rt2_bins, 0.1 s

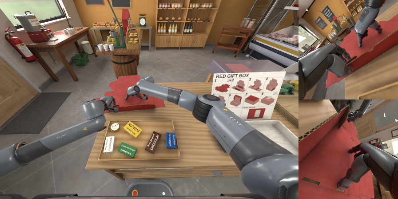R 677 119 836, 35 1 -94, 3 100 2, 72, tips 17 -13 121, 29 107 123, 6 44 75, -13 40 67. L 542 238 879, 21 2 -98, -97 -11 -21, 15, tips 17 -34 123, 26 -73 124, 6 -57 124, -14 -62 121. Base. Head 0 46. Camera 128 -1 1379, 70 0 -72, 0 -100 0

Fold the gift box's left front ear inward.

0 128 128 131 128 128 128 107 128 128 128 128 128 128 128 128 128 128 128 128 128 128 128 128 128 128 254 128 127 128 128 128 128 128 128 128 128 128 128 128 128 128 128 128
